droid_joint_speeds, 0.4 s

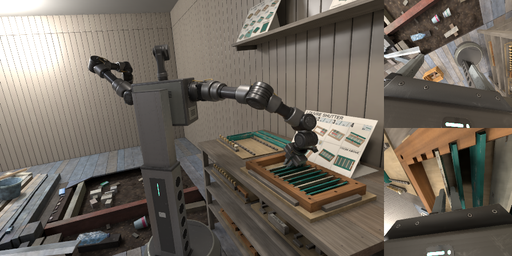R joints 90 125 -134 67 -51 51 -93, -1 -700 54, 44 37 -82, -63 -52 -57, 13. L joints 2 129 7 123 -73 37 130, 335 492 398, 0 0 -100, 0 -100 0, 110. Torso joints 815. Base. Camera -1145 -688 560, 89 39 -24, 38 -92 -11

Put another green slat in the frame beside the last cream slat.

[-0.34, 0.00, 0.24, -0.02, -0.05, 0.20, -0.04, 0.88, 0.00, 0.00, 0.00, 0.00, 0.00, 0.00, 0.00, 0.00, 0.000, 0.000, 0.000, 0.000]
